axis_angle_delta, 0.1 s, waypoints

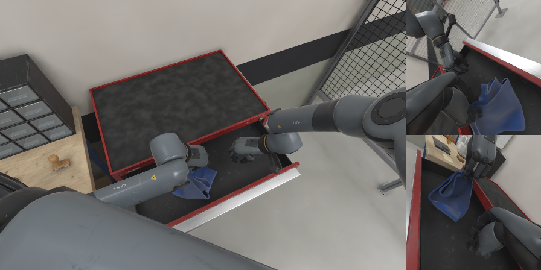R 496 12 939, -1 5 -100, 4 100 5, 9, tips 17 34 124, 25 60 125, 6 60 125, -14 60 121. L 380 160 1004, 5 30 -95, -62 76 21, 4, tips 19 -27 123, 24 -49 124, 6 -47 124, -13 -47 121. Camera 115 24 1673, 50 18 -84, 34 -94 0

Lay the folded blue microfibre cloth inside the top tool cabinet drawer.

right position: 0.0 0.0 0.0; gripper: 0.9; thumb: 0.0 -0.1 0.0; index: 0.0 0.0 0.0; middle: 0.0 0.0 0.1; ring: 0.0 0.0 0.0
left position: 0.0 0.0 0.0; rotation: 0.63 0.78 0.06 0.1; gripper: 0.0; thumb: 0.0 -2.1 -0.7; index: -0.1 1.3 -0.6; middle: 0.0 0.6 -0.3; ring: -0.1 -0.1 0.0
